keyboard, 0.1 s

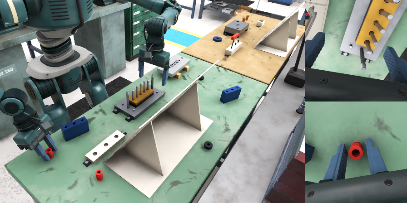R -309 625 483, 27 96 -8, -25 -1 -97, 31. L 23 520 788, -2 100 -4, -86 0 50, 96. Base. Camera 644, 3 63 78, 100 -5 0

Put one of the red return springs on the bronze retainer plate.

R> x23 L> d20 r1 w3 k1 q4 j1 z14
